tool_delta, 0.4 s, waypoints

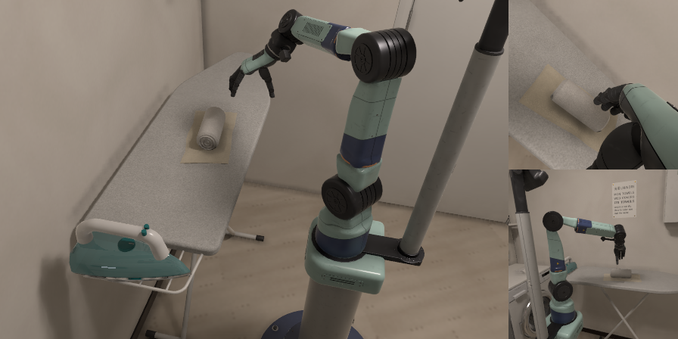R 17 695 1172, 0 100 0, -100 0 5, 96, tips 15 -12 123, 21 106 124, 4 106 125, -13 107 122, -27 102 104. Camera 1762, 2 65 76, 100 -3 0

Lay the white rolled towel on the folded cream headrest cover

done
